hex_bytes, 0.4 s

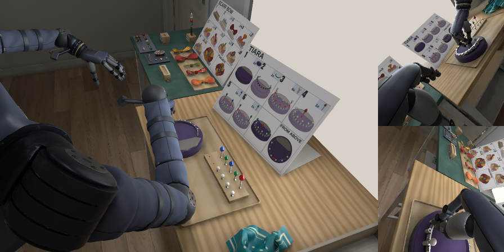R -97 657 764, 6 100 2, 2 -2 100, 0, tips 14 44 124, 23 47 124, 6 51 126, -10 41 62, -21 40 56. L -313 593 951, 34 94 -8, -91 35 22, 96, tips 15 12 123, 21 -106 124, 4 -106 125, -13 -107 122, -28 -104 102. Base. Camera 738, 0 66 75, 100 -1 0

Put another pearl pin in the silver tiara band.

83189D78F800800800D1E7F971D80C80E8BB8048048CD8058018038267FF7FE81B800800800800800800000800800800800800800800800800800800800800800800800800800
